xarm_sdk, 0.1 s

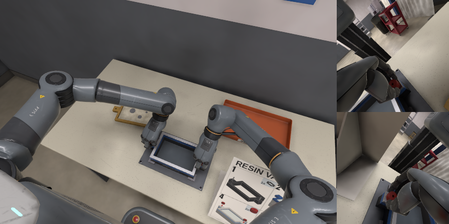R 441 -176 942, 0 -1 -100, -98 18 0, 18, tips 16 28 123, 25 62 125, 6 63 124, -13 42 57. L 446 66 942, 0 -1 -100, 98 -18 0, 18, tips 17 -29 123, 25 -63 124, 6 -63 124, -13 -42 57. Base. Camera 156 -164 1699, 50 24 -83, 39 -92 -3
right.set_servo_cartesian([441.2, -175.6, 941.7, 179.8, -0.3, -100.2])
right.set_gripper_position(158)
right.move_thumb(16.1, 28.3, 123.0)
right.move_index(24.9, 62.5, 124.6)
right.move_middle(5.6, 62.9, 123.8)
right.move_ring(-13.5, 42.1, 56.9)
left.set_servo_cartesian([445.9, 65.7, 941.9, -179.9, 0.6, 79.5])
left.set_gripper_position(157)
left.move_thumb(16.6, -28.7, 123.1)
left.move_index(25.0, -62.9, 124.5)
left.move_middle(5.6, -62.9, 124.2)
left.move_ring(-13.5, -41.8, 57.0)
base.move(0.0, 0.0, 0.0)

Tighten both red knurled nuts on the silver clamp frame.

right.set_servo_cartesian([440.3, -176.4, 941.6, 179.8, 0.2, -105.7])
right.set_gripper_position(30)
right.move_thumb(18.9, 50.1, 115.9)
right.move_index(23.9, 51.5, 121.1)
right.move_middle(5.6, 53.1, 119.8)
right.move_ring(-13.3, 41.3, 57.6)
left.set_servo_cartesian([446.2, 66.7, 942.7, -179.8, 0.1, 74.0])
left.set_gripper_position(29)
left.move_thumb(18.3, -49.1, 116.3)
left.move_index(24.0, -51.3, 121.2)
left.move_middle(5.6, -52.2, 119.6)
left.move_ring(-13.3, -41.1, 57.7)
